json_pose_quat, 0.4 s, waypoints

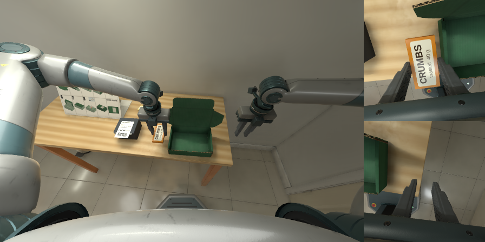R 446 -290 972, 0 0 -100, -8 -100 0, 32. L 471 118 938, 0 1 -100, -8 -100 -1, 55. Base. Head 0 52. Camera 131 -1 1476, 61 0 -79, 0 -100 0
{"right": {"position": [0.446, -0.290, 0.972], "rotation": [0.001, 0.999, -0.038, 0.001], "gripper": 0.032}, "left": {"position": [0.471, 0.118, 0.938], "rotation": [0.004, -0.999, 0.039, 0.001], "gripper": 0.055}, "base": [0.000, 0.000, 0.000], "head": [0.001, 0.907]}

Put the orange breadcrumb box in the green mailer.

{"right": {"position": [0.446, -0.291, 0.971]}, "left": {"position": [0.471, -0.002, 0.923], "rotation": [0.001, -0.999, 0.040, 0.000], "gripper": 0.050}, "head": [-0.001, 0.907]}
